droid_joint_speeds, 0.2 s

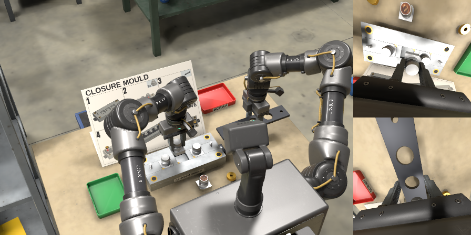R joints 121 40 -129 105 -68 18 -118, 518 -344 973, 0 0 -100, -100 4 0, 58. L joints 113 -9 -113 75 -70 29 -6, 535 -38 986, -1 1 -100, 2 100 1, 33. Torso joints 704. Base. Camera -491 430 2299, 63 -29 -72, -44 -90 -3

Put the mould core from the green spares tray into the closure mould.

[0.03, 0.00, 0.01, 0.00, -0.02, 0.03, 0.00, 0.57, -0.14, -0.13, -0.07, -0.12, 0.10, -0.09, 0.05, 1.00, -0.016, 0.000, 0.000, 0.00]
